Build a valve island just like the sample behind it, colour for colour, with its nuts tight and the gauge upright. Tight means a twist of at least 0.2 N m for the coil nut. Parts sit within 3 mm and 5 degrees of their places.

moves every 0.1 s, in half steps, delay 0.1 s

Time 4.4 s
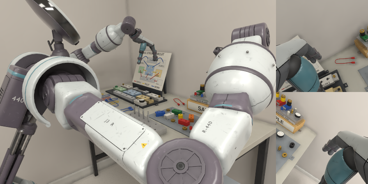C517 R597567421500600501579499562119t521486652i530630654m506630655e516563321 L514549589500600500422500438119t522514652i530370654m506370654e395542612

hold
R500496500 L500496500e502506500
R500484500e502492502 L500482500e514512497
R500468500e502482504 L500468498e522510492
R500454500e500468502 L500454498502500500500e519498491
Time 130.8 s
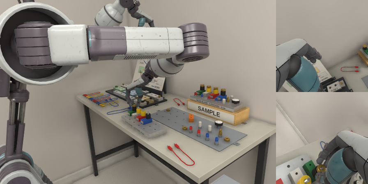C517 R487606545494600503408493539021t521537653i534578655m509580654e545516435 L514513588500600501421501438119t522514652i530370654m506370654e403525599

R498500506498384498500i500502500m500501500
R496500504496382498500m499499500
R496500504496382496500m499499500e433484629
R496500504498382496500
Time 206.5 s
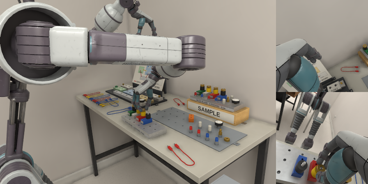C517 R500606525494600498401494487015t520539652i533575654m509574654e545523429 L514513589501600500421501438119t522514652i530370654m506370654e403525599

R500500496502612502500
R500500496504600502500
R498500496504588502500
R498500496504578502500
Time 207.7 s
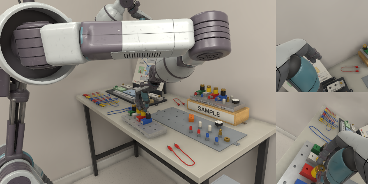C517 R500606524496600506448493585015t520539652i533575654m509575654e549509401 L514513589500600500421501438119t522514652i530370654m506370654e403525599

R496500500500498500500t499500500i500500499m500501500
R498500500500482498500t499500500i500501500e500524502
R500502502500462498500t500500499m500501499
R502502502500444500500t500500499i500502500m500501499
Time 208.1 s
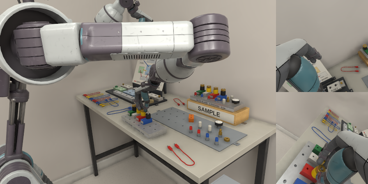C517 R500606524496600505437494577018t520538653i534576654m509576654e549514402 L513513589500600500421501438119t522514652i530370654m506370654e403525599

R502498504500430502500t500498500i500502500m500502500
R500498504498422502500m500502500
R500500504498412500500
R500500504498396500500i500501500m500503500
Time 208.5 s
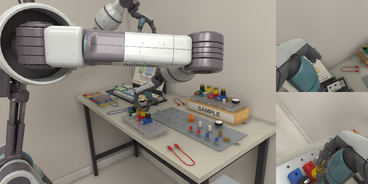C517 R500606524493600503405493531022t519536652i533578654m509578654e548523413 L514513589500600500421501438119t522514652i530370654m506370654e403525599

R500500504498386498500t501500500i500502500
R500500506498382498500t501499501i500502501
R498500506496380498500e464484641
R498500504496378496500t501500500
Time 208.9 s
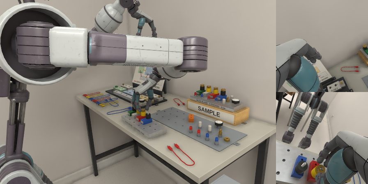C517 R500606525492600499409492459025t520535653i534580654m509581654e545525432 L514513589500600500421501438119t522514652i530370654m506370654e403525599

R498498504498380494500t501500500
R498502502498380494500i500501500
R498500502498380494500
R498498500498380494500e472454562
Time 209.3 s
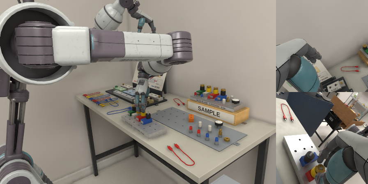C517 R500606525497600494484494401026t521535653i534581655m509581654e536519458 L514513589500600500421501438119t522514652i530370654m506370654e403525599

R498500500500380494500
R500498500500380496500
R500498498500380496500
R500498498502380496500e504430496
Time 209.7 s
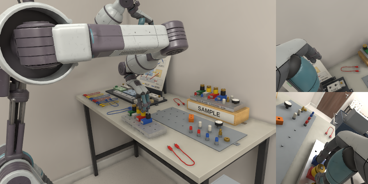C517 R500606525502600494557494418026t521535653i534581655m509581654e533511463 L514513589500600500421501438119t522514652i530370654m506370654e403525599

R500498498502380498500
R502498498502382498500
R502496498504384498500e528446436
R502496498504384500500
